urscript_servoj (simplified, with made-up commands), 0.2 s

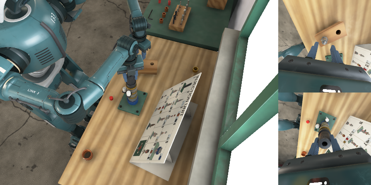R joints 91 5 -89 86 -89 92 -44, 428 58 226, 0 0 -100, 82 57 0, 35. L joints 83 64 -97 118 -99 80 121, 390 270 135, 0 1 -100, 91 -41 0, 41. Torso joints 405. Base. Camera 682 -443 1032, -20 47 -86, 93 36 -2
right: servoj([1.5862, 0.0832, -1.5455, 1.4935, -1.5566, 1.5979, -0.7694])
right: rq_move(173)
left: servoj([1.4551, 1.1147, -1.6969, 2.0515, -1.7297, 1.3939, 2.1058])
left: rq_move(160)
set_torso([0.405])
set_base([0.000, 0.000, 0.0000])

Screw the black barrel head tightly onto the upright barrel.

right: servoj([1.5884, 0.0758, -1.5480, 1.4873, -1.5551, 1.5957, -0.3059])
right: rq_move(254)
left: servoj([1.4544, 1.1158, -1.6970, 2.0502, -1.7293, 1.3926, 2.1033])
set_base([0.000, 0.000, 0.0001])
